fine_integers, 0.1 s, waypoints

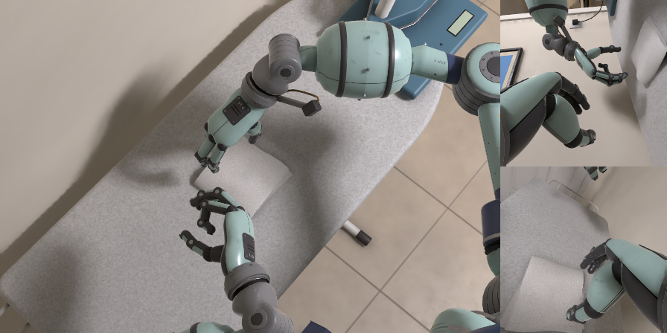R 568 -190 948, 0 0 -100, 25 97 0, 70, tips 15 4 124, 24 89 125, 6 89 125, -10 40 66. L 503 -24 1062, 87 19 -46, -32 92 -22, 35, tips 15 -22 124, 24 -72 126, 6 -72 125, -10 -40 66. Camera 203 273 2266, 23 -32 -92, -76 -65 4
56845,-19006,94770,-3903,-31140,-2,6971,1493,445,12435,2401,8901,12530,590,8930,12489,-1005,4001,6587,50342,-2448,106178,-4706,19973,-253,3532,1466,-2168,12387,2359,-7168,12557,612,-7232,12545,-992,-4006,6615

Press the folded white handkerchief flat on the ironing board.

57230,-18516,90861,-3628,-31162,-7,6972,1499,475,12430,2398,8917,12529,586,8924,12493,-1009,4067,6511,50321,-2493,106223,-4704,19965,-259,3657,1454,-2149,12387,2361,-7151,12554,615,-7228,12549,-994,-4005,6624
